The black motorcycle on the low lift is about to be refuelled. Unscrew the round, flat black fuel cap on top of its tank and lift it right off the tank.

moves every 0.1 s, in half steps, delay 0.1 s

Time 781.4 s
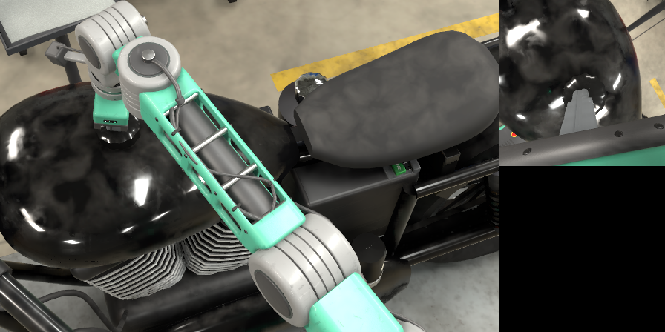C557 R440751432484597520504480598000e509707349

hold
R502532512
hold
hold
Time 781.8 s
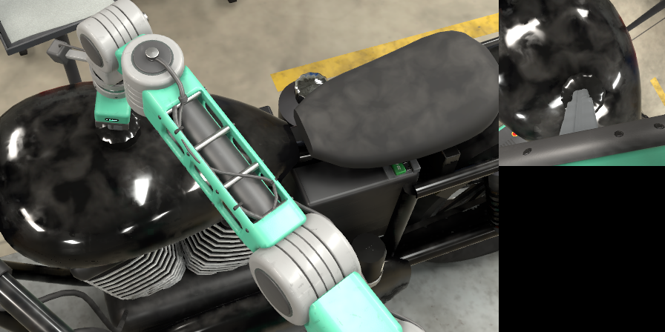C557 R441751433484597520504481598000e509708350

R500504504500500500500
R497504504
hold
R499504503
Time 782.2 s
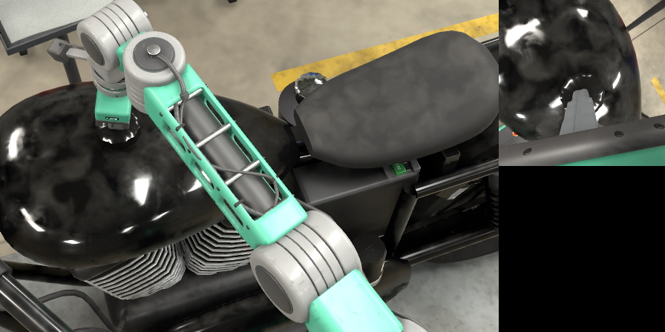C557 R441751433483597520504481598000e509707350

R498504501
R497504499500500500540
R499500498498506501540
R502498495497516502540
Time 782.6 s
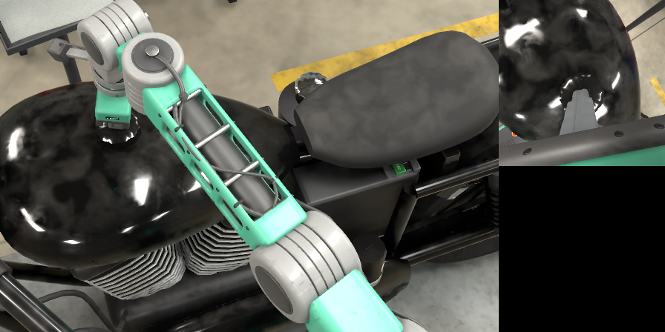C557 R441751433484597520505481598000e509707349

R503494496494532506540
R503490496494548510540
R503494498491560512540
R504496500487568514540
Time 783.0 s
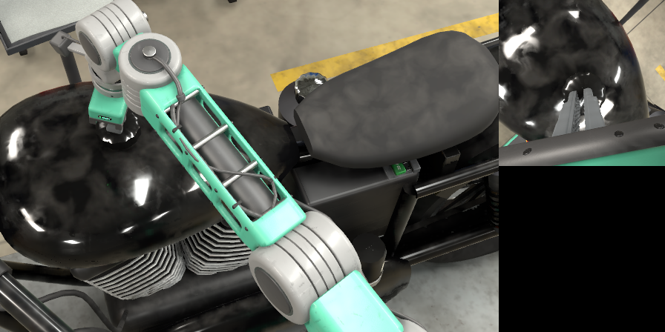C557 R441750432484597520530485594018e509703348

R504500503487572514540
R501500502488574516540
R501500497488574516540
R502498499488574516538
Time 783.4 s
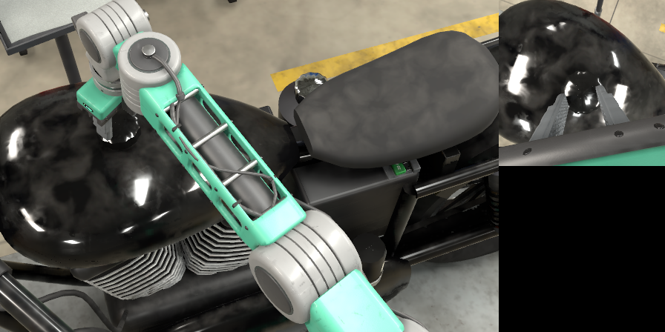C557 R441750432484597520572498569054e510703348

R501500502486574517500
R498500501486574517500
R500500500487570514500
R500502500489566513500
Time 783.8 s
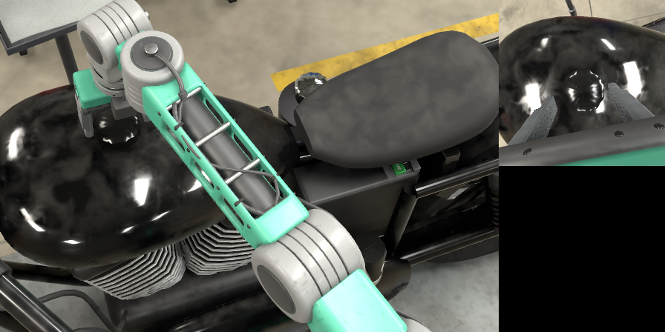C557 R442749432484597520596511524088e510704348

R498506501491552509500
R500504500495536507500
R497512504496518505500
R496520505
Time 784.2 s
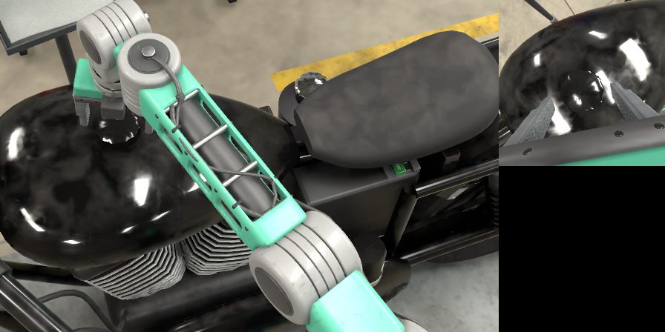C557 R441750432484597520598518492088e509705349

R495526507500502500500
R496522505
R497518504
R497512504500500500460
